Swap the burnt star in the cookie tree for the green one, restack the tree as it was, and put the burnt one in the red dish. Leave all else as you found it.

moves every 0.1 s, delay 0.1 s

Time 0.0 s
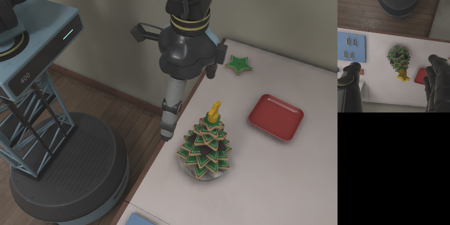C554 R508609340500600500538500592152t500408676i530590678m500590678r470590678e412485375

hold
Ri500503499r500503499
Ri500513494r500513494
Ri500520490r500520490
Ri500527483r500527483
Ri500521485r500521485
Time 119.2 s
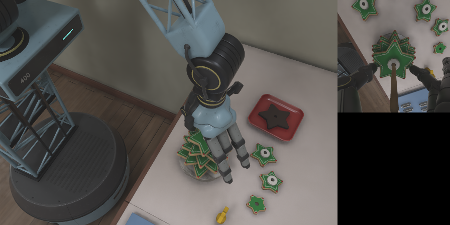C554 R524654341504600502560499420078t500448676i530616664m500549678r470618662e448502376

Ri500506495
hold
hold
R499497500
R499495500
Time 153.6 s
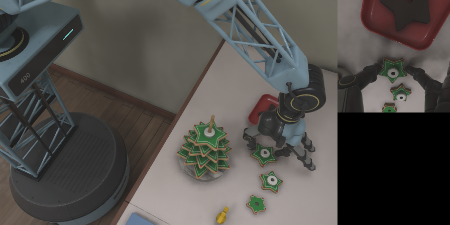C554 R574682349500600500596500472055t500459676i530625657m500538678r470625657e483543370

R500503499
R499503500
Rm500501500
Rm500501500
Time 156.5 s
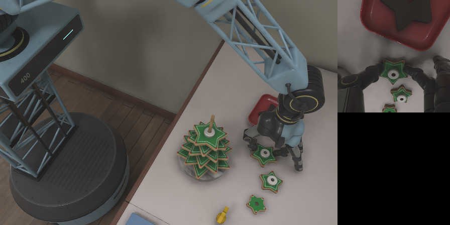C554 R574682349500600500596500472045t500465676i530599675m500533678r470599675e484544370

R499494500
R499495499
hold
R500499500
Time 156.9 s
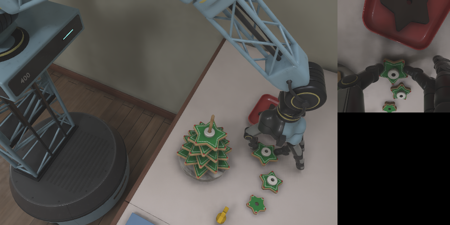C554 R574680348500600500596500472045t500465676i530599675m500533678r470599675e483542370

hold
hold
hold
R500497500
R500495500
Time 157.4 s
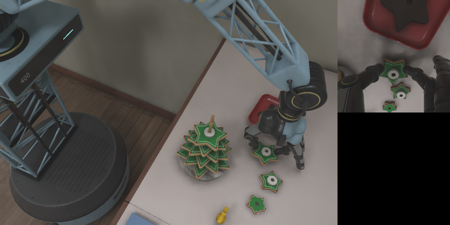C554 R574680348500600500596500472045t500465676i530599675m500533678r470599675e483542370

R500493500
R499492500
R499490500
R500486500
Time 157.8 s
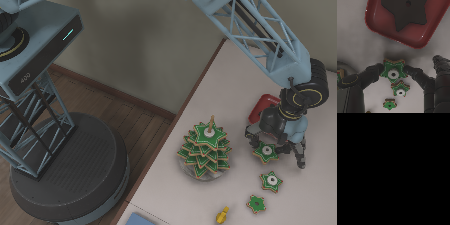C554 R573677349500600500596500472045t500465676i530599675m500533678r470599675e482541370

R500481499
R500476499
R499470500
R500466501
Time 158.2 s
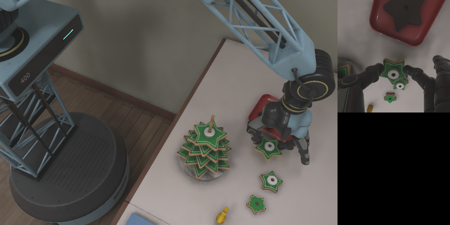C554 R573670348500600500596500472045t500465676i530599675m500533678r470599675e480536371

R500461501
R500456500
R499452500500501501500
R498450500499501501500
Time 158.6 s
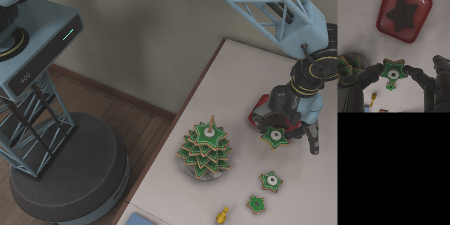C554 R573654349500600500596500472045t500465676i530599675m500533678r470599675e475529373

R495450500
R489452500
R481457498500501501500
R474462498
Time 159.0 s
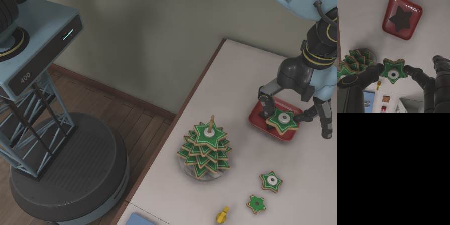C554 R571633349500600499596500471045t500465676i530599675m500533678r470599675e467519375

R466471498
R459479498499500501500
R454488498
R453494498
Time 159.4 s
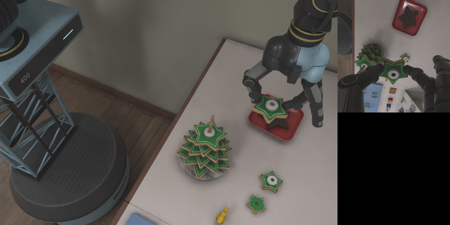C554 R557620347500600498595500470045t500465676i530599675m500533678r470599675e455507377

R455498498
R459500498
R464501498
R469501498
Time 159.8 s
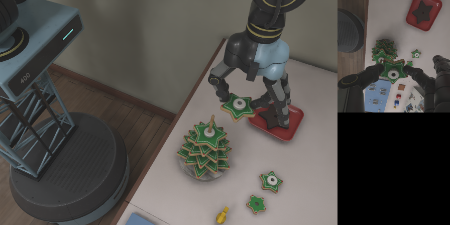C554 R539619347500600498595500470045t500465676i530599675m500533678r470599675e441497380

R478504498500501501500
R485508499
R492509499
R496507499
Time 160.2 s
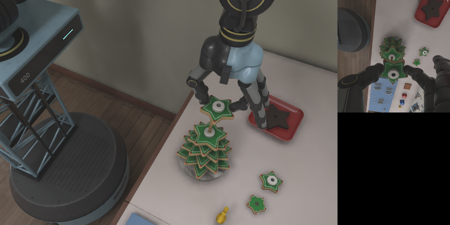C554 R528621346499600498595500469045t500465676i530599675m500533678r470599675e435493380

R499504500
hold
hold
hold
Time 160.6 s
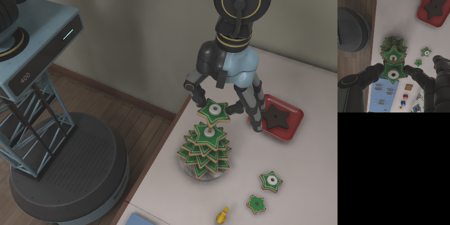C554 R527623346499600498595501469045t500465676i530599675m500533678r470599675e435493380

hold
R500500500
R499501500499499501500
R499503501
R500504501
R500504500
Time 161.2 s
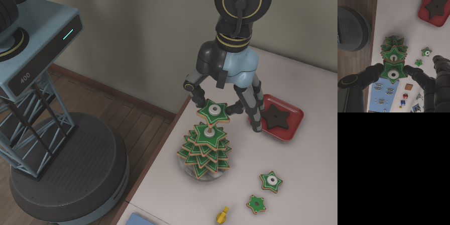C554 R527623346498600497595501470045t500465676i530599675m500533678r470599675e436493380

R499504499
R499505500
R500505500
R500505500
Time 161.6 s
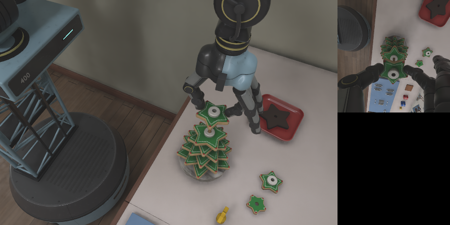C554 R527625346498600497595501470045t500465676i530599675m500533678r470599675e437494380

R500505500
R500504500
R500504500
R499505500
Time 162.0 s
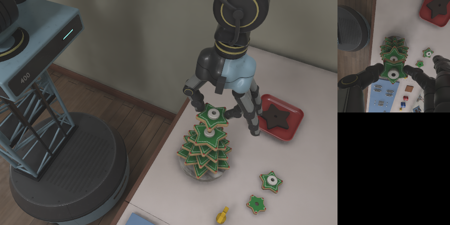C554 R527627346498600497595501470045t500465676i530599675m500533678r470599675e438495380

R499505500
R500505500
R501505500
R500505500
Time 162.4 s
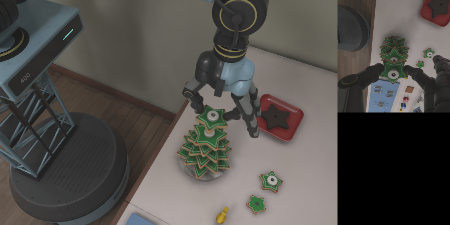C554 R527630346498600497595501470045t500465676i530599675m500533678r470599675e438495379

R500504500
R500504500
R500504500
hold
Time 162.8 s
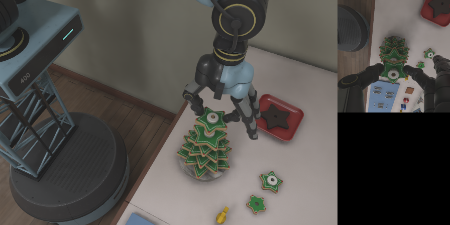C554 R527632346498600497595501470045t500465676i530599675m500533678r470599675e440496379

hold
hold
hold
R500502500
R500504500
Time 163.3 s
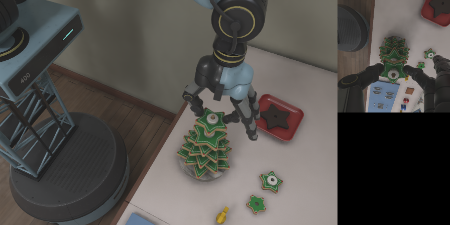C554 R527632346498600497595501470045t500465676i530599675m500533678r470599675e440496379

R500507500
R500509500
R500511500e503503494
R500512500
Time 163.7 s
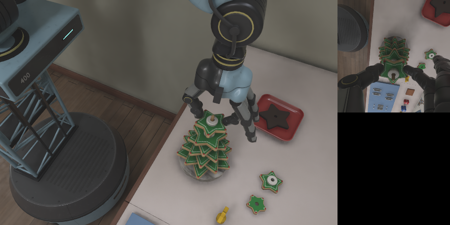C554 R527635346498600497595501470045t500465676i530599675m500533678r470599675e441497378

R499512499
R499510500
R500508500
R500506500
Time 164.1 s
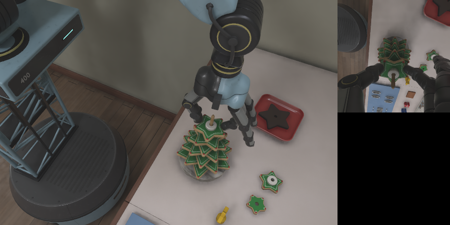C554 R527640346498600497595501470045t500465676i530599675m500533678r470599675e443498376

R500505500
R499504500
R499503500
R500503500
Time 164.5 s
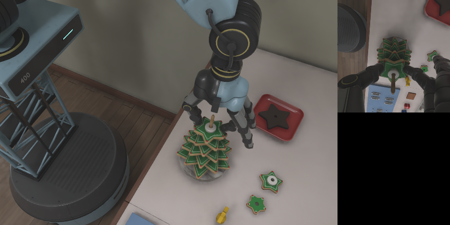C554 R527642346498600497595501470045t500465676i530599675m500533678r470599675e444499376

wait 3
Rt500505499m500494499
Rt500502500m500498500
Rt500499500m500501500
hold
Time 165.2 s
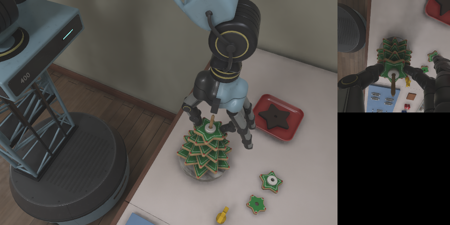C554 R527643346498600497595501470047t500464676i530599675m500534678r470599675e444500376

Rt500499500m500501500
Rt500499500
Rt500496500m500503500
Rt500492500i500508495m500507500r500508495
Rt500492500i500514491m500507500r500514491
Ri500515490r500519487
Rt500498500i500515489r500515489
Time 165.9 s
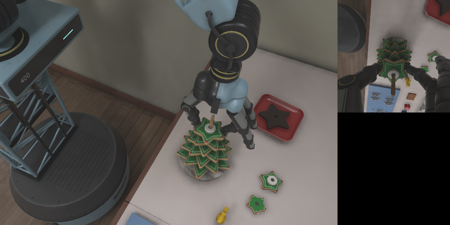C554 R527643346498600497595501470059t500458676i530606671m500540678r470606671e444500376

Ri500513490r500511491
Rr500507494
Ri500505496
hold
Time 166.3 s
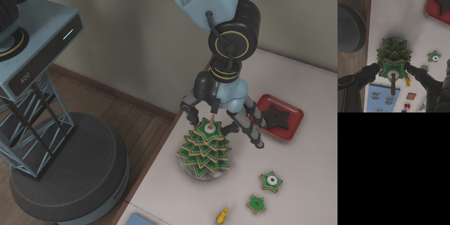C554 R527643346498600497595501470063t500456676i530622659m500542678r470622659e444500376

Rr500501499
hold
R500499500
R500496500
R500492500
R500486500
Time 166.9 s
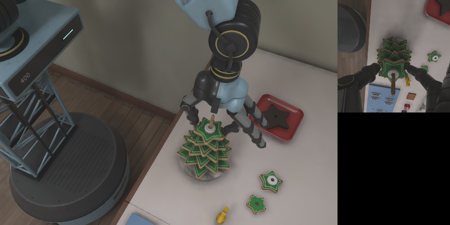C554 R527642346498600497595501470063t500456676i530625657m500542678r470624657e444499376

R500480500
R499473500
R500467500
R506463497
